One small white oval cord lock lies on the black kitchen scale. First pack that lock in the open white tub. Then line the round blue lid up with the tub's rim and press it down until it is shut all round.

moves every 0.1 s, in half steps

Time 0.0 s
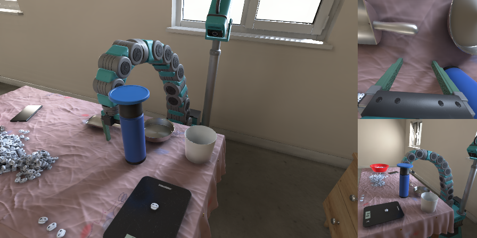C533 R441626402500600500593500464080e469547455

R501498502500500500495
R499488504498498501500
R498476509496496501486
R503456518494492502500
R508436527492488502476
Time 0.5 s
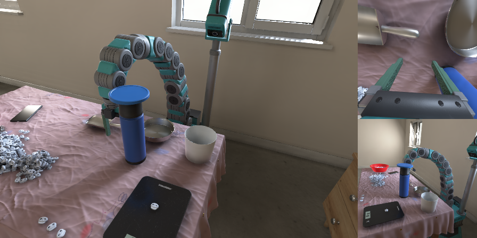C533 R442619404499600497595500469077e470545459

R515422535490488503500
R525420541492488500476
R540424542492488500500
R554432542492488502489
R571444541494490502500
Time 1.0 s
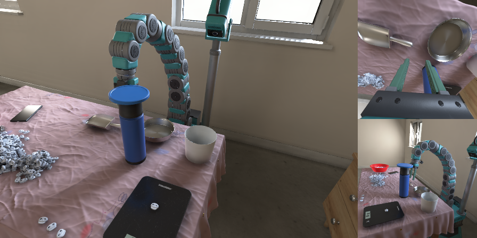C533 R453599415497599487598500480044e479536476

R584452535494490500500
R592464527496490499500
R592476520496492499500
R589486513496494499500
R588494507498494499503
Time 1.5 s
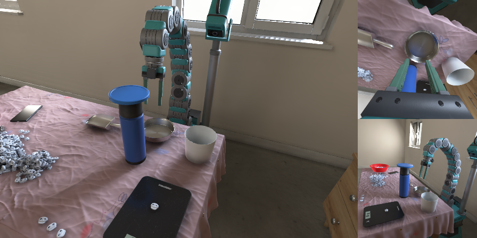C533 R478591421497598481599501487044e495532490

R575496505499494498500
R551498503499496498500
R527500500499498498497
R510500499
hold
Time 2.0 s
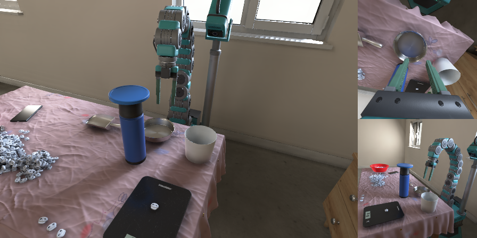C533 R488591421497598481599501490047e502532493

hold
R499500502500500500505
hold
R498500501
hold
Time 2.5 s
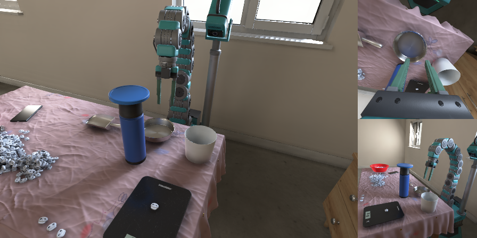C533 R488591421497598481599501490042e502532493

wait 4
R496498501
hold
hold
R500500500
R507500488498502499500
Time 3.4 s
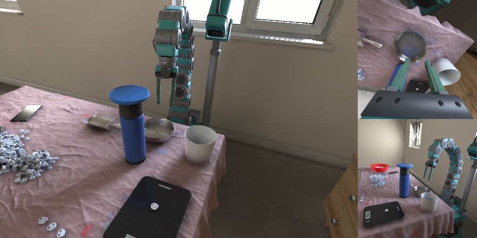C533 R488591421497598481599501490042e502532492

R514500471498504499500
R521502444496506501500
R525506422494508502500
R527508408492510500500
R525510403492512500500
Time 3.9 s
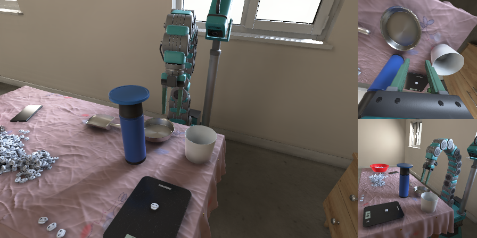C533 R494592404495597478599501483042e506533478

R521508402492512500500
R512506402490510501500
R509510403490510501500
R505512405490512501500
R500520404490512503500
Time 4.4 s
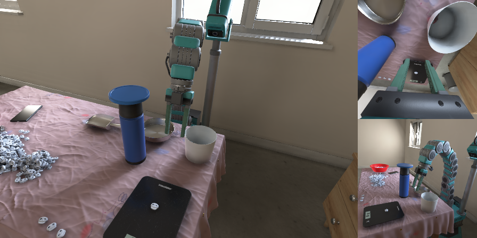C533 R498595374490596472596501471042e509539455

R497522405490510503500
R490526405490510501500
R484528405490510501500
R476532407490510501500
R469534411490512501500
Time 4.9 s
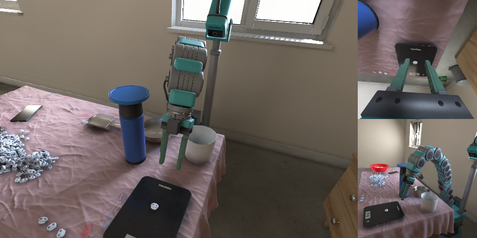C533 R494604347486594468592501462042e506550431

R464534421490512501500
R464532429490510501500
R474528447492506502500
R484516467494504502500
R492504486
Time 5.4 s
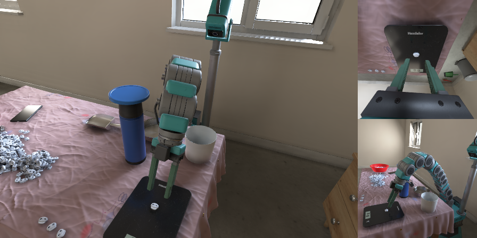C533 R488611332482592464589500455042e502560417

hold
hold
hold
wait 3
R499496502
hold
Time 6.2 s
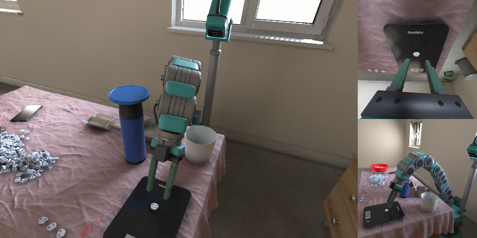C533 R487611332482592464589500455042e501560417

hold
hold
R498508501498500501503
R496520499498500501497
R491532498500502500500
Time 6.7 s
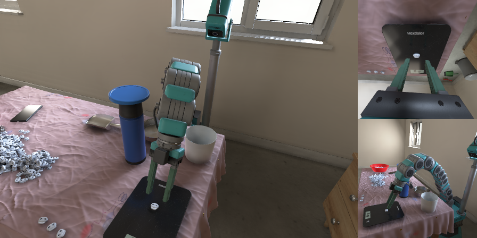C533 R487615332482591463589500455041e502560417

R486538496500502500495
R489532497
R494520500
R498512499
R500508500
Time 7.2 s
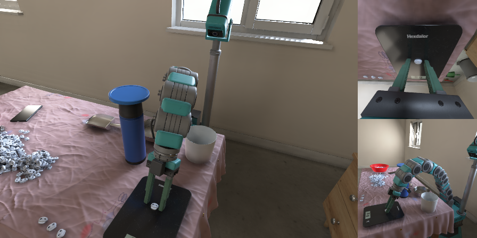C533 R485622330482591464589500455037e502562417

hold
R499500502
R499500502500500500480
hold
hold
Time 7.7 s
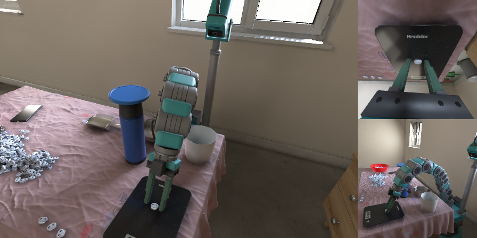C533 R485622330481591463589500455033e502562417

hold
hold
hold
R501500502500500500494
R499500502500500500494
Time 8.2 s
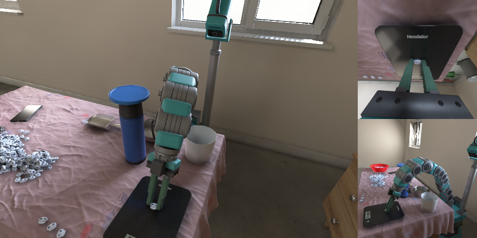C533 R485622330481591463589500455021e502562417

hold
hold
R502484506
R506466513502498499500
R515444529504494499500
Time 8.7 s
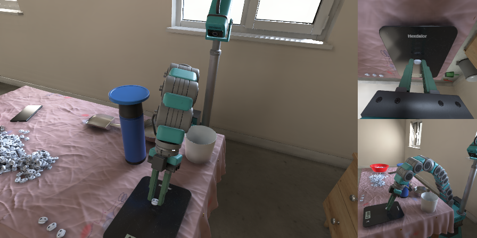C533 R486618332482591464590500456021e502561418

R526434544506492498500
R535434562508492498500
R543442573508492498500
R549454581510492497500
R552458584510492497500
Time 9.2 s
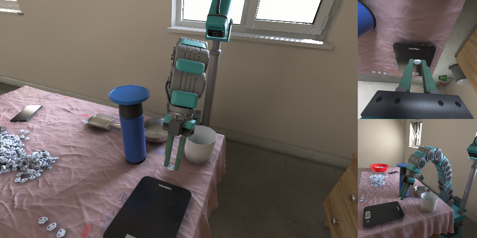C533 R497602351486594467593501463021e507550431

R556466590510490497500
R559470593510490497500
R559478593510492497500
R557486592510492497500
R556488590510492497500
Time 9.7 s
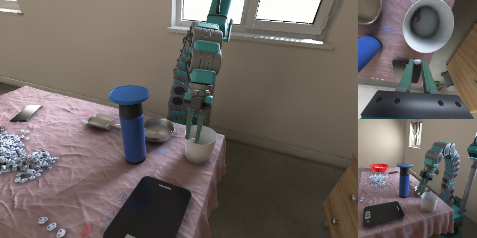C533 R513596375491596472596500471021e516541452

R554492584510492497500
R540498565508494498500
R521500544506496498500
R509502522
hold
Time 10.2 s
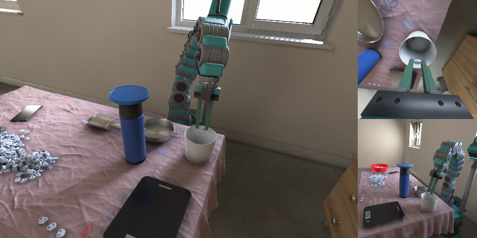C533 R521596388493597476597500475021e521538464

hold
hold
R499516502
R497538505
R499558502504498499500
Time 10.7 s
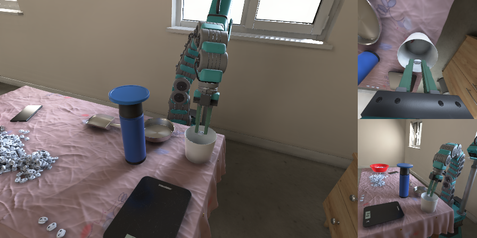C533 R521602388494597477597500475021e522539464

R500572500508498498500
R500578500508500498500
R499576504508500498500
R499560502506500498500
R499544502504500499500
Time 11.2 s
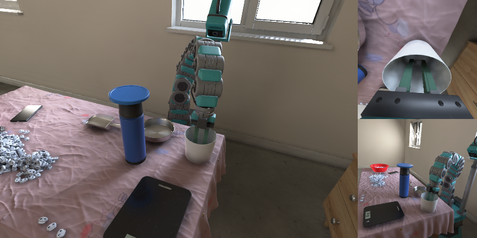C533 R521622388496599484597500476021e523544460

R498528501
R498514499500500500515
R498506501500500500513
hold
hold
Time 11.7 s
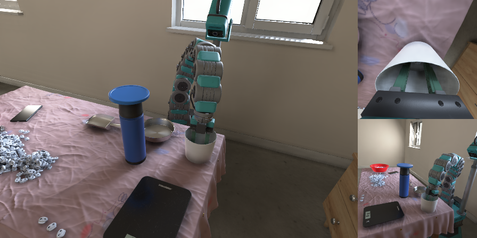C533 R521626388496599485597500476034e523546458

hold
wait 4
Re483494499
Re470492497
Re470494497
R498498501e472496496
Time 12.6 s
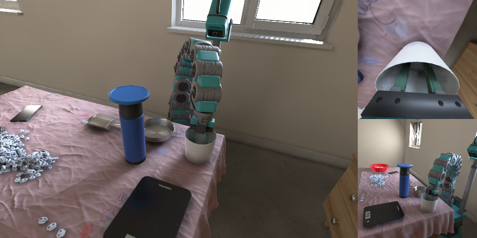C533 R521626388496599485597500476034e518544458

Re472498496
Re473500493
Re473500493
Re473502493
Re473504493
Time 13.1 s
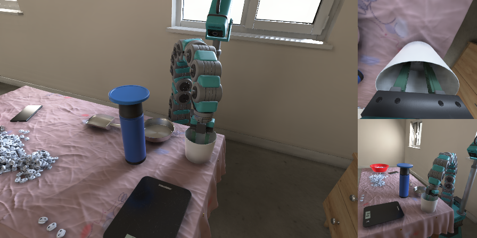C533 R521626388496599485597500476034e509544456

Re473506493
Re473508493
Re474508491
R501494502e477508492
R501480502498500501500e490500501
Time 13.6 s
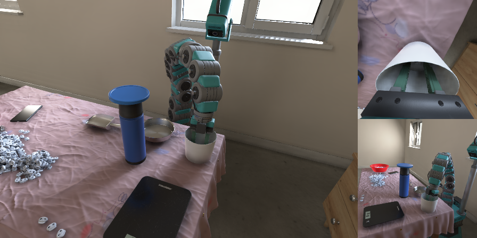C533 R521626388496599485597500476034e502546454

R500460500496500501500
R500434500492500502500
R501418502490500503500
R498410501492500507500
R496410499493498512500
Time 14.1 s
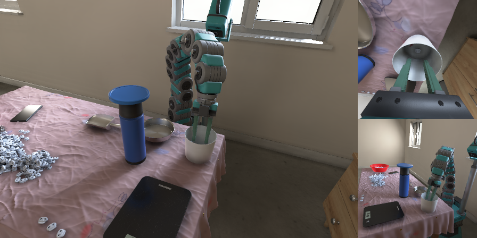C533 R521607387493597478597501476034e505540460

R489430503498496521500
R483448505500496529500
R480458504502496533500
R477464507504496534500
R473466508505496536500
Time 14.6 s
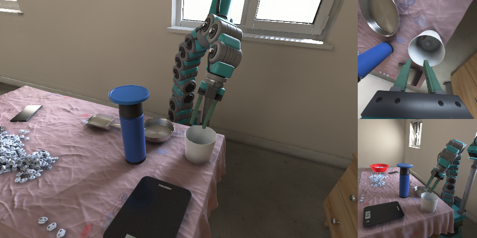C533 R516592388469593478594526480034e520537460

R471468509505496538500
R472468504503494537500
R471466502503494537500
R468466505505496536500
R469468507505496536500
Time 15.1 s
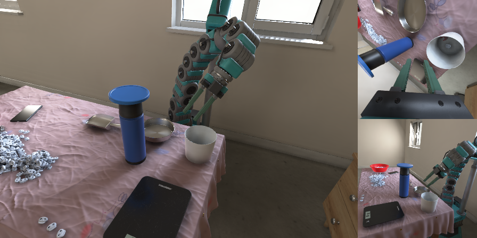C533 R509583389440578479580558486034e534540461

R469468507503496537500
R468468505503496537500
R470470503505494536500
R472470504504494534500e522514512
R469468507502496535500
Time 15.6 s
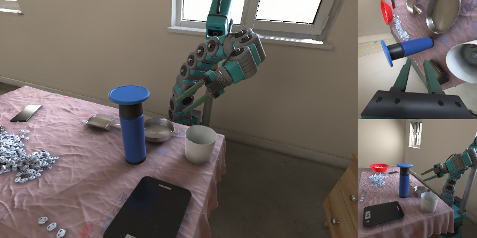C533 R500575390419554478556582492034e542544464

R466470506503496537500
R470472503505496536500
R469472501504496534500
R467472502502494535500e503516511
R467474502502494535500e491510511
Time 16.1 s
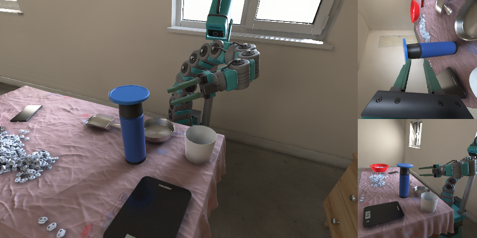C533 R491567391406523475525597497034e546549468

R470476503503496532500e490510507
R470480503505496530500e489510505
R477486501502496522500e490510503
R485492500502498514500e494506500
Re498502499
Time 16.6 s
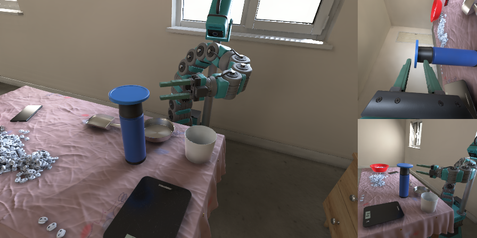C533 R484563391404500472500600500034e543551469

hold
R498500501500500500500
hold
hold
R496498501500500500497
R487498498500500500507
